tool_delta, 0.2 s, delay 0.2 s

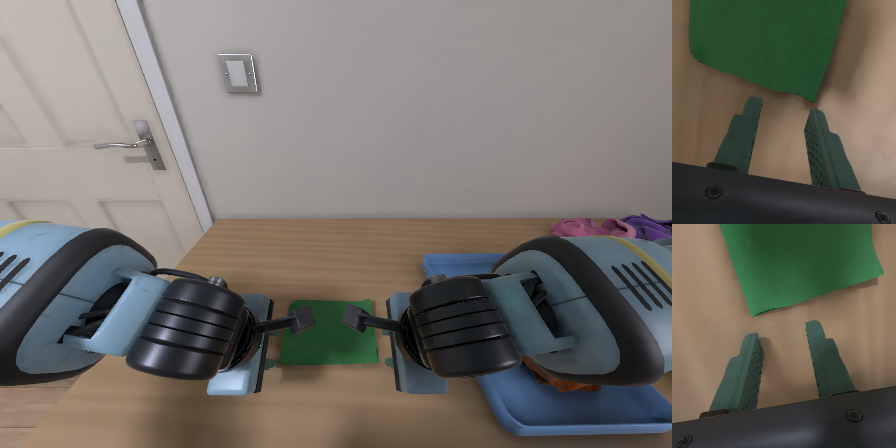R 93 373 210, -8 90 42, 0 -42 91, 34. L -111 375 209, 8 91 42, 0 42 -91, 35. Base. Head 0 32. Camera 1171, 0 53 85, 100 0 0

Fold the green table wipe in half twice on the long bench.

R468522476517497501512 L467477477483497499511 B500500500
